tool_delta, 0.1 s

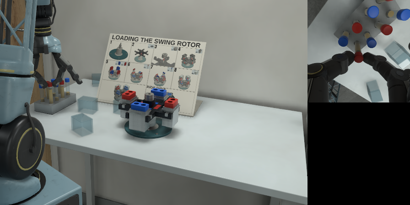R -377 393 1211, 5 100 2, 93 -5 36, 13, tips 0 -20 176, 30 99 175, 0 17 178, -30 105 171. Base. Camera 514, 1 36 93, 100 -3 0

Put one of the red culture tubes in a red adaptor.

R500501480500500500487t500506498i500499500m500489496r500495503
